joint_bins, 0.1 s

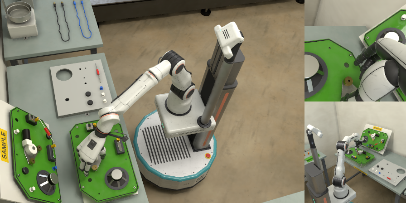R joints -29 20 86 -4 44 -23, 642 375 78, 0 0 -100, 80 60 0, 70, tips 21 9 179, 25 126 181, 7 76 151, -14 57 94, -30 56 84. Torso joints 331. Base. Camera 689 1105 1601, -23 -55 -80, -96 26 9

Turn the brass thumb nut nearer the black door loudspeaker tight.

128 128 128 128 128 128 251 128 123 127 131 130 128 129 126 129 128 128 128 128 128 128 128 128 128 128
